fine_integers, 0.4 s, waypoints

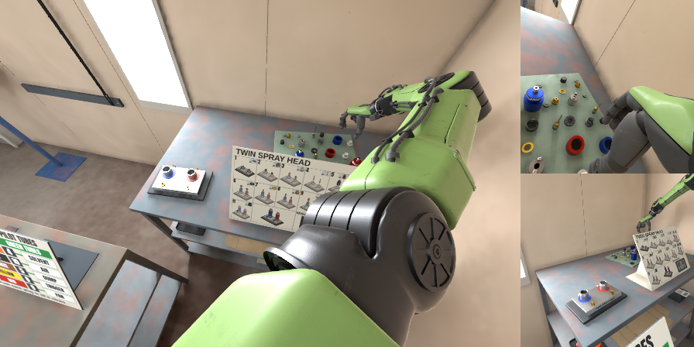R 284 -744 1032, -2 1 -100, 96 -27 -2, 57, tips 15 7 125, 23 78 125, 6 79 126, -10 40 66. Base. Head -45 55. Camera 101 -51 1605, 41 -40 -82, -71 -71 0
28401,-74422,103152,-24924,-18795,159,5658,1509,691,12476,2339,7795,12549,608,7903,12557,-970,3995,6637,0,0,0,-7831,9596

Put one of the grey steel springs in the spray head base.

32416,-69147,98749,-26289,-17004,108,3628,1607,2351,12365,2339,6861,12435,607,6938,12353,-970,3995,6437,0,0,0,-7830,9597
